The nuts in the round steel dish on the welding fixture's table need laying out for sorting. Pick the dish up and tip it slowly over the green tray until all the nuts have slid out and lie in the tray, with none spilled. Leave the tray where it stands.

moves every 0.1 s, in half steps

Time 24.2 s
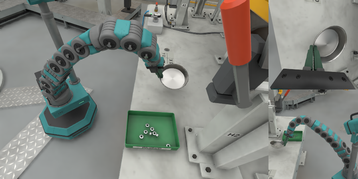C548 R543623382540589522589467470002e452572382

R525524545468486500500e578560521
R521532540470488501500e574558521
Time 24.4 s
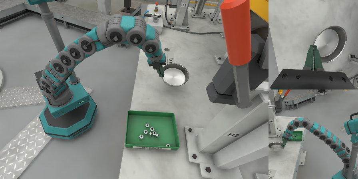C548 R546626387539591513591464479002e456575389

R517540534470488501500e568558519
R513542527476490500500e555552510
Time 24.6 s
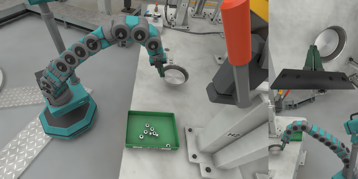C548 R548631390537593503592464487002e459577395

R507540517484492498500e547544497
R501534508491496499500e538538485
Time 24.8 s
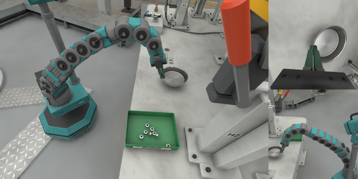C548 R549635392536593498593464492002e459578399

R500528507e536536477
R498518503e536534467
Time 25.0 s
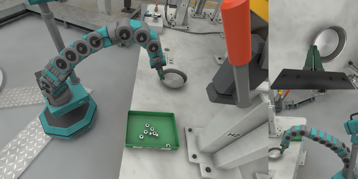C548 R549639392537593497593463493002e459579401

R497512500e537530465
Re536530464
